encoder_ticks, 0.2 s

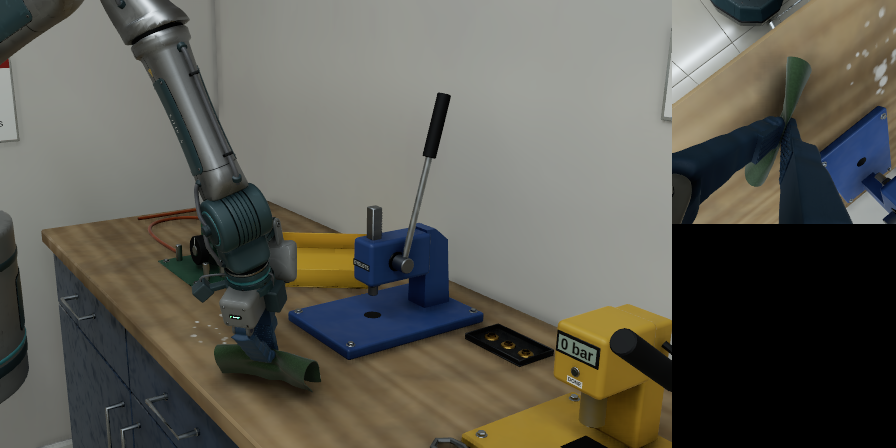R joints 49 53 104 45 29 -38, 451 -350 935, 27 21 -94, 73 59 35, 2. Torso joints 358. Camera -44 -1303 1439, 52 81 -27, 84 -54 0
2603,2649,3230,2556,2383,1616,2,358

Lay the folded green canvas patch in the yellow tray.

2572,2592,3247,2521,2411,1683,0,358
